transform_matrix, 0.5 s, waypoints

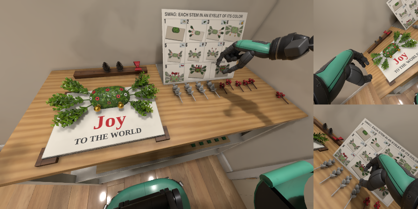R 506 -381 938, 27 21 -94, 90 29 32, 15, tips 15 25 124, 16 67 125, 6 44 74, -10 40 66, -21 39 59. L 325 235 1122, 9 -1 -100, -98 18 -9, 30, tips 15 -25 125, 24 -70 125, 7 -70 125, -10 -41 66, -22 -39 60. Base. Head -14 36. Camera 204 -21 1156, 59 -20 -79, -23 -97 7
right matrix: -0.342 0.900 0.270 0.506 0.933 0.290 0.213 -0.381 0.113 0.325 -0.939 0.938; gripper: 0.015; thumb: 0.015 0.025 0.124; index: 0.016 0.067 0.125; middle: 0.006 0.044 0.074; ring: -0.010 0.040 0.066; little: -0.021 0.039 0.059
left matrix: -0.182 -0.979 0.093 0.325 -0.983 0.182 -0.006 0.235 -0.011 -0.092 -0.996 1.122; gripper: 0.030; thumb: 0.015 -0.025 0.125; index: 0.024 -0.070 0.125; middle: 0.007 -0.070 0.125; ring: -0.010 -0.041 0.066; little: -0.022 -0.039 0.060
base: 0.000 0.000 0.000
head: -0.246 0.629

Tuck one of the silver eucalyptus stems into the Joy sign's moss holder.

right matrix: -0.643 0.763 0.070 0.503 0.749 0.606 0.270 -0.370 0.164 0.225 -0.960 0.916; gripper: 0.007; thumb: 0.015 0.032 0.123; index: 0.015 0.060 0.124; middle: 0.006 0.044 0.073; ring: -0.011 0.040 0.066; little: -0.022 0.039 0.060
left matrix: -0.182 -0.979 0.092 0.325 -0.983 0.182 -0.005 0.235 -0.012 -0.092 -0.996 1.122; little: -0.021 -0.039 0.060
head: -0.247 0.629
